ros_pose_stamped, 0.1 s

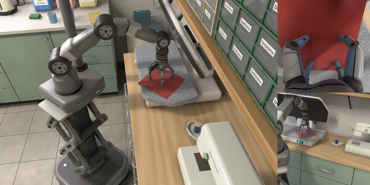R 355 358 103, 0 0 -100, -67 74 0, 96, tips 0 -55 123, 55 0 123, 0 54 123, -55 0 123. Camera 898 -470 897, -48 56 -67, 78 62 -3
pose: {position: {x: 0.3546, y: 0.3582, z: 0.1028}, orientation: {x: -0.361, y: 0.933, z: 0.001, w: 0.000}}
gripper: {position: 0.0956}
thumb: {thumb_x: 0.0000, thumb_y: -0.0547, thumb_z: 0.1232}
index: {index_x: 0.0554, index_y: 0.0000, index_z: 0.1233}
middle: {middle_x: 0.0000, middle_y: 0.0543, middle_z: 0.1230}
ring: {ring_x: -0.0549, ring_y: 0.0000, ring_z: 0.1228}

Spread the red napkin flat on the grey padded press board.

pose: {position: {x: 0.3541, y: 0.3586, z: 0.1024}, orientation: {x: -0.365, y: 0.931, z: 0.003, w: 0.002}}
thumb: {thumb_x: 0.0000, thumb_y: -0.0547, thumb_z: 0.1228}
index: {index_x: 0.0552, index_y: 0.0000, index_z: 0.1236}
ring: {ring_x: -0.0549, ring_y: 0.0000, ring_z: 0.1230}
